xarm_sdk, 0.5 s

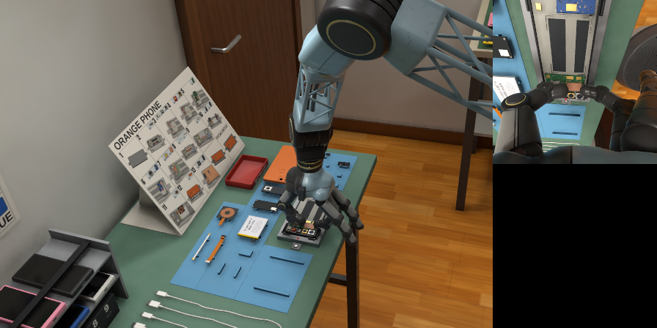R 671 -161 26, 3 7 -100, -100 4 -3, 18, tips 0 -23 158, 30 116 164, 0 19 160, -30 115 164. Camera 310 883 1034, 36 -73 -59, -93 -36 -12
arm.set_servo_cartesian([670.9, -161.3, 25.8, -178.3, 3.9, -91.9])
arm.set_gripper_position(102)
arm.move_thumb(0.0, -23.0, 157.9)
arm.move_index(30.3, 115.8, 163.8)
arm.move_middle(0.0, 18.7, 160.0)
arm.move_ring(-30.3, 115.3, 164.0)

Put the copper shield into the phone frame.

arm.set_servo_cartesian([670.4, -162.0, 25.0, -178.3, 3.8, -91.9])
arm.set_gripper_position(94)
arm.move_thumb(0.0, -23.0, 156.9)
arm.move_index(30.3, 115.7, 163.8)
arm.move_middle(0.0, 17.6, 160.0)
arm.move_ring(-30.3, 115.4, 163.9)
